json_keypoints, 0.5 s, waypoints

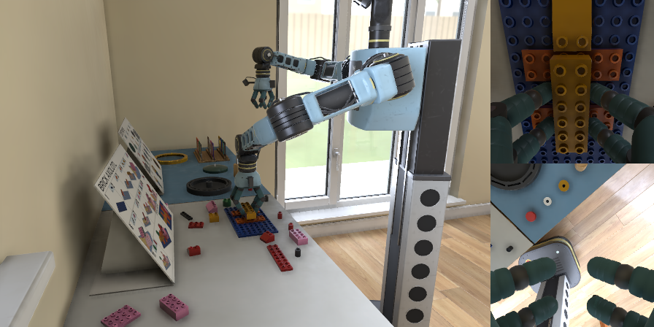R 421 -340 317, 0 0 -100, -34 -94 0, 22, tips 19 -19 109, 19 19 109, -19 20 109, -19 -20 109. L 449 62 39, 0 0 -100, -94 -34 0, 25, tips 19 19 130, 19 -22 131, -19 -21 131, -19 20 131. Base. Camera 336 1191 511, 10 -96 -27, -99 -10 -1
{"right": {"points": [421.7, -340.0, 437.0, 428.3, -320.6, 316.9, 414.1, -359.9, 317.1], "thumb": [18.6, -19.2, 108.6], "index": [18.6, 18.8, 108.7], "middle": [-18.6, 19.6, 108.7], "ring": [-18.6, -19.8, 109.2]}, "left": {"points": [449.6, 61.6, 159.1, 428.3, 54.3, 39.1, 470.4, 69.4, 39.0], "thumb": [18.6, 19.4, 129.9], "index": [18.6, -21.6, 130.6], "middle": [-18.6, -21.0, 130.8], "ring": [-18.6, 20.0, 130.5]}, "base": [0.0, 0.0, 0.000]}

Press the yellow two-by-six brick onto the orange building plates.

{"right": {"points": [421.8, -339.7, 437.0, 428.4, -320.3, 316.9, 414.2, -359.9, 317.1], "thumb": [18.6, -17.9, 107.5], "middle": [-18.6, 19.3, 108.5], "ring": [-18.6, -19.8, 109.3]}, "left": {"points": [446.4, 58.4, 152.9, 433.8, 54.7, 32.6, 462.4, 64.9, 33.1], "thumb": [18.6, -3.3, 119.4], "index": [18.6, 15.2, 109.8], "middle": [-18.6, 15.3, 110.2], "ring": [-18.6, -14.9, 111.2]}, "base": [-0.1, 0.1, 0.000]}
